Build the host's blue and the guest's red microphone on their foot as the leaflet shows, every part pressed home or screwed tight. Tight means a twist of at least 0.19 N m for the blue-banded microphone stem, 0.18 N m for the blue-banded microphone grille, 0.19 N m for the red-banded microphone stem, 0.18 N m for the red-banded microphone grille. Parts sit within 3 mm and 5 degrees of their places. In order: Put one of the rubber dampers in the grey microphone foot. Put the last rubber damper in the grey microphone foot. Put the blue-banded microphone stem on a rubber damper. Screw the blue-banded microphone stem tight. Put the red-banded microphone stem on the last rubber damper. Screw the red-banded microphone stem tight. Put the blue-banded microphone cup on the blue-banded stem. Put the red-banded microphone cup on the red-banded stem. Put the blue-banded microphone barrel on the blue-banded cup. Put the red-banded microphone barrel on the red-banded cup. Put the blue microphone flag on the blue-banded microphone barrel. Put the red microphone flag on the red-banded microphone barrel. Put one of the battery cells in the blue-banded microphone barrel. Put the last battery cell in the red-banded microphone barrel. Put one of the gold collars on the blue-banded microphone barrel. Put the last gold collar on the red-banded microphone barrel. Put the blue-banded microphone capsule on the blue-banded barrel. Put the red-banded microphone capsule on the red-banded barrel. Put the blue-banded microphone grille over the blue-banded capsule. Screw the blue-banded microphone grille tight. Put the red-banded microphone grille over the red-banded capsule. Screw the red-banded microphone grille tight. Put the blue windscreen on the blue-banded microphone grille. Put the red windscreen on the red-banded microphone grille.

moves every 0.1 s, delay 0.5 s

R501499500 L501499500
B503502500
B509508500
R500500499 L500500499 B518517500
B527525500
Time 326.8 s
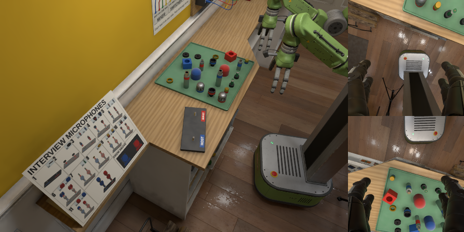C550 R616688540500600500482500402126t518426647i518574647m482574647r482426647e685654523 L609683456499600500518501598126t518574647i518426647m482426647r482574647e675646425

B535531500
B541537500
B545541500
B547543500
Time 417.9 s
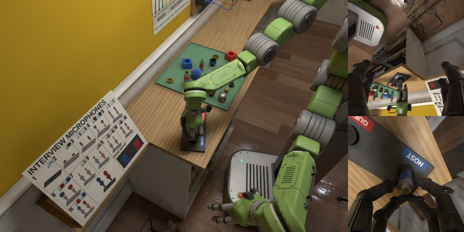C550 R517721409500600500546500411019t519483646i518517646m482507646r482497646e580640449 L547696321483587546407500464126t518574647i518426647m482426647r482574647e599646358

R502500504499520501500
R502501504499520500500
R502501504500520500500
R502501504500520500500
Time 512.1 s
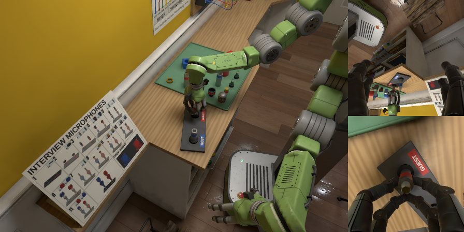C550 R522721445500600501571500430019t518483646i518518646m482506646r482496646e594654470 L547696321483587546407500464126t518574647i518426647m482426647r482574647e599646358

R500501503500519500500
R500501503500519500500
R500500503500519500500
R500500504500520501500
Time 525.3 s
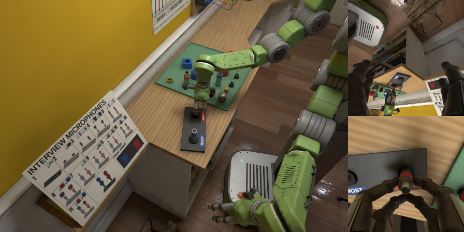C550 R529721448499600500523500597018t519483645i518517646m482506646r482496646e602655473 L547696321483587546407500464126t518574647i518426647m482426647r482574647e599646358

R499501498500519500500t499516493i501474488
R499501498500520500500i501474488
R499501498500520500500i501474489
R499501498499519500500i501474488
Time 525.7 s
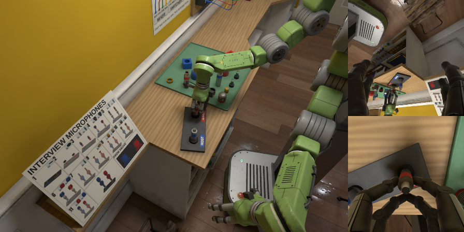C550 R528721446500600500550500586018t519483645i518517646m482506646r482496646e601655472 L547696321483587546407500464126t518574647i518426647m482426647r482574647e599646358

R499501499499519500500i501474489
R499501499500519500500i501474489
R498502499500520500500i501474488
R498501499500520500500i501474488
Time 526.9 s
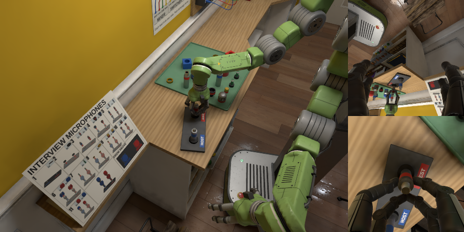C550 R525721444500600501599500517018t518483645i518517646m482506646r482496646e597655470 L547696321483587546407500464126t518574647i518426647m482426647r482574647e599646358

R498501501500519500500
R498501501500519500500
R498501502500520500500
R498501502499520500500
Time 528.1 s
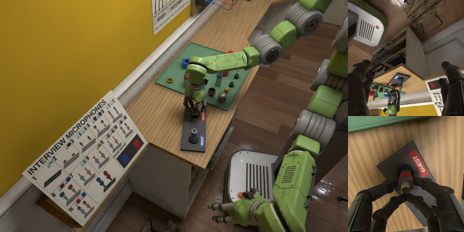C550 R522721445500600500576500435018t518483645i518517646m482506646r482496646e594655470 L547696321483587546407500464126t518574647i518426647m482426647r482574647e599646358

R499501504500519500500
R500501504500519500500
R500501504500520501500
R500501504500520501500
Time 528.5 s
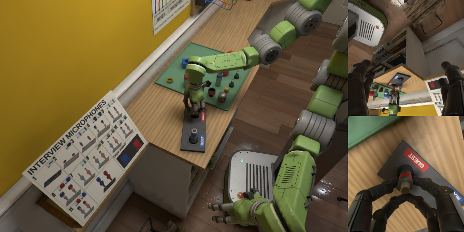C550 R521721446500600500554500416018t518482645i518517646m482506646r482496646e593655470 L547696321483587546407500464126t518574647i518426647m482426647r482574647e599646358

R500501504500519500500
R500501504500519500500
R501501504500520500500
R501501504500520500500
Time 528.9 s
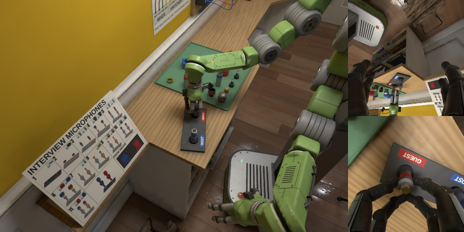C550 R520721447500600500527500404018t518482645i518517646m482506646r482496646e593655470 L547696321483587546407500464126t518574647i518426647m482426647r482574647e599646358

R501501504500520500500
R502501504500520500500
R502501504500519500500
R502501504500519501500
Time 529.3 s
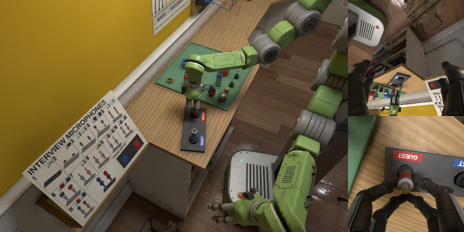C550 R520721448500600500498500400018t518482645i518517646m482506646r482496646e593655471 L547696321483587546407500464126t518574647i518426647m482426647r482574647e599646358

R502501504500520501500
R503501504500520500500
R503501504500519500500
R503501504500519500500
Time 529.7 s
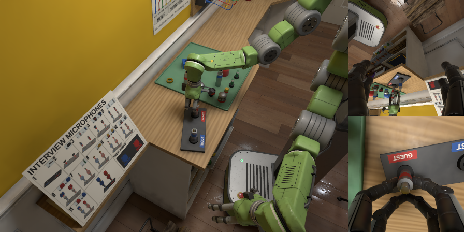C550 R520721449501600500469500405018t518482645i518517646m482506646r482496646e593656472 L547696321483587546407500464126t518574647i518426647m482426647r482574647e599646358

R503501504500520500500
R504502504500520500500
R504501503500520500500
R504501503500520500500
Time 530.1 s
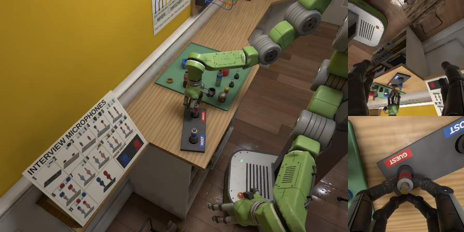C550 R520721450500600500443500418018t518482645i518516646m482506646r482496646e595657472 L547696321483587546407500464126t518574647i518426647m482426647r482574647e599646358

R504501503500519500500
R504501503501519500500
R504502503501520500500
R505502502500520500500
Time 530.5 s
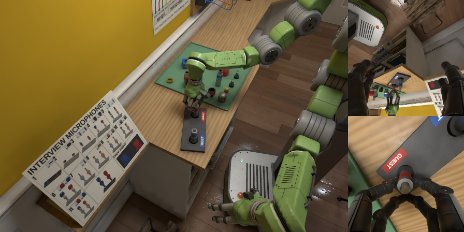C550 R521722451500600499422500438018t518482645i518516646m482506646r482496646e596658473 L547696321483587546407500464126t518574647i518426647m482426647r482574647e599646358

R505501502500519500500
R505501502500519500500
R505502502500520500500
R505502501500520500500
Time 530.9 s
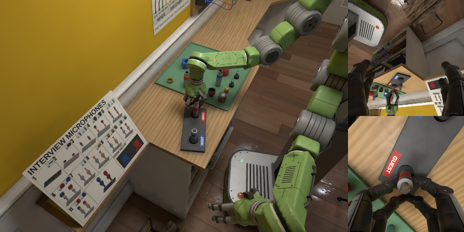C550 R522722452500600500407500463018t517482645i518516646m482506646r482496646e597658473 L547696321483587546407500464126t518574647i518426647m482426647r482574647e599646358

R505501501500520500500
R505501501500519500500
R504501501500513500500
hold
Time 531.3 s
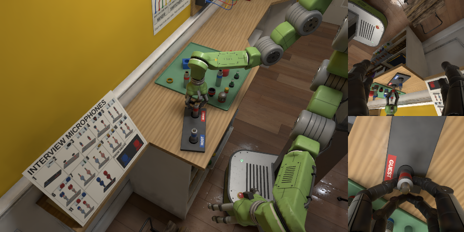C550 R523722453500600500400500491018t517482645i518516646m482506646r482496646e598659474 L547696321483587546407500464126t518574647i518426647m482426647r482574647e599646358

Rt501517493i499476489
hold
Rt501515494i499479491m500478488r500522488
Rt500506498i500491497m500490496r500510496
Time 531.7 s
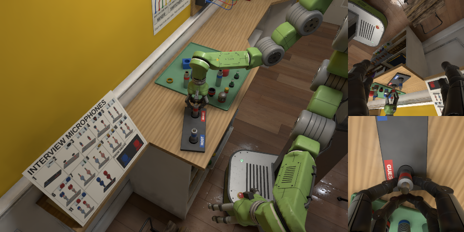C550 R525722453500600499401500517018t517482645i518517646m482506646r482496646e600660474 L547696321483587546407500464126t518574647i518426647m482426647r482574647e599646358

Rt499500500i500500501m500501500r500499500
Rt499499500i500501500
Rt500498500i500501500m500501500r500499500
R501501501t500498499i500501499m500502499r500498499
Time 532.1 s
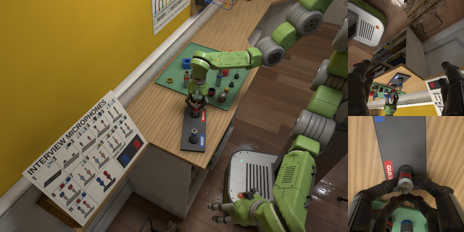C550 R525722453499600499402500517019t518482645i518517646m482506646r482496646e600660474 L547696321483587546407500464126t518574647i518426647m482426647r482574647e599646358

Rt500495500i500504500m500504500r500496500
Rt500489501i500511500m500516500r500484500
Rt501489501i500511500m500519500r500479500
Rt501493501i500507500m500516500
Rt501499500i500502500r500490500
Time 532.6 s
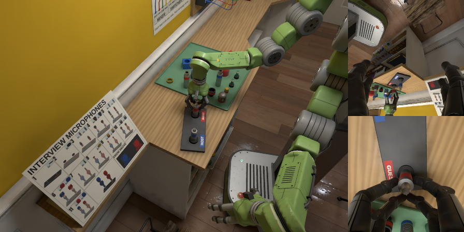C550 R525722453500600499401500517024t518480646i518519646m482508647r482493647e600660474 L547696321483587546407500464126t518574647i518426647m482426647r482574647e599646358

Rt500502500
Rt500503500
R500500501500493500500
R498500501500483500500r500499500
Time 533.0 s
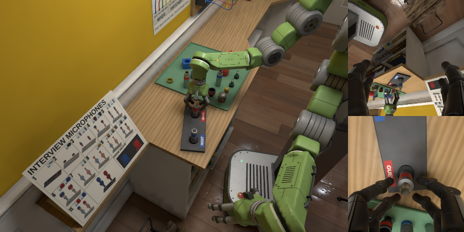C550 R525722453500600499401500517045t518469646i518529646m482525646r482475646e600660474 L547696321483587546407500464126t518574647i518426647m482426647r482574647e599646358

R496499501500470500500
R495499500500459500500
R494499498500454500500
R493499497500452500500
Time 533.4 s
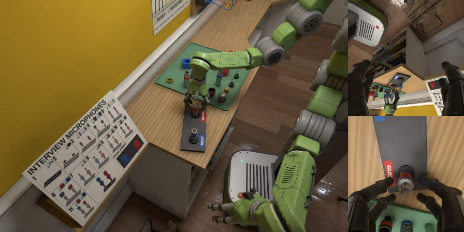C550 R524722453500600500401500513042t518471646i518529646m482528646r482472646e600660474 L547696321483587546407500464126t518574647i518426647m482426647r482574647e599646358

R494499496500451500500
R496499495500452500500
R497498494500452500500
R499499493500452500500
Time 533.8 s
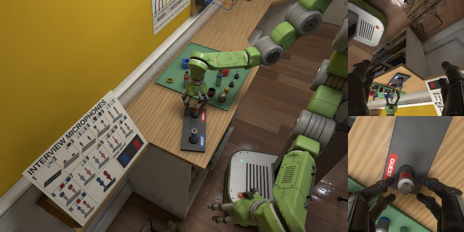C550 R522722452500600500409500459042t518471646i518529646m482528646r482471646e597658473 L547696321483587546407500464126t518574647i518426647m482426647r482574647e599646358

R500499493500452500500
R501499493499451500500
R502499493499452500500
R504500493500452500500
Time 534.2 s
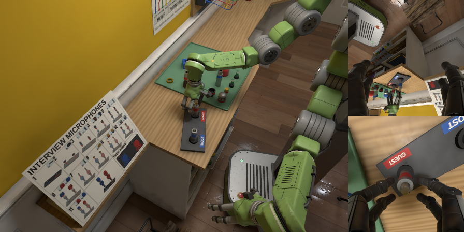C550 R520722450501600500459500409042t518471646i518529646m482528646r482471646e594656472 L547696321483587546407500464126t518574647i518426647m482426647r482574647e599646358

R505499494500452501500
R506499495500452501500
R507499495500452500500
R508499497500452500500
